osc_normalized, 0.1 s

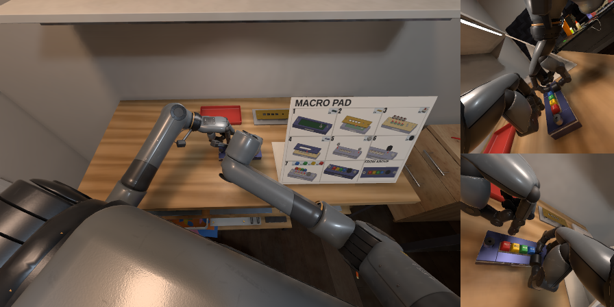R 485 107 33, 0 0 -100, 100 -5 0, 16, tips 17 24 108, 26 69 109, 6 44 75, -13 40 67. L 502 191 57, 19 -36 -91, -44 80 -41, 0, tips 23 -44 81, 23 -46 123, 6 -44 75, -13 -41 67. Head 22 56. Camera 116 27 594, 52 21 -83, 37 -93 0

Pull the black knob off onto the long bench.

[0.000, 0.000, 0.000, 0.000, 0.000, 0.000, 0.66, 0.000, 0.000, 0.000, 0.000, 0.000, 0.000, 0.000, 0.000, 0.000, 0.000, 0.000, 0.000, 0.000, 0.000, 0.000, 0.000, 0.000, 0.000, 1.00, 0.000, 0.000, 0.000, 0.000, 0.014, -0.001, 0.000, 0.000, 0.000, 0.000, 0.000, 0.000, 0.000, 0.000]
